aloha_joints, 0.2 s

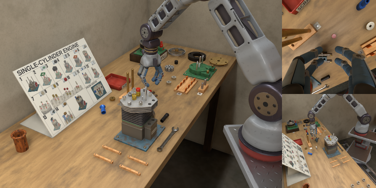R joints 53 39 96 0 45 105, 641 -471 89, 0 1 -100, -93 -37 0, 31, tips 19 -24 147, 18 24 147, -18 24 147, -18 -23 147. Torso joints 399. Base. Camera 755 753 761, -5 -85 -52, -100 6 0
[0.928, 0.688, 1.679, 0.007, 0.784, 1.827, 0.25, 0.019, -0.024, 0.147, 0.018, 0.024, 0.147, -0.018, 0.024, 0.147, -0.018, -0.023, 0.147, 0.399, 0.000, 0.000, 0.000]

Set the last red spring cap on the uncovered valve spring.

[0.963, 0.765, 1.624, 0.007, 0.752, 1.948, 0.25, 0.019, -0.023, 0.147, 0.018, 0.024, 0.147, -0.018, 0.023, 0.146, -0.018, -0.023, 0.147, 0.399, 0.000, 0.000, 0.000]
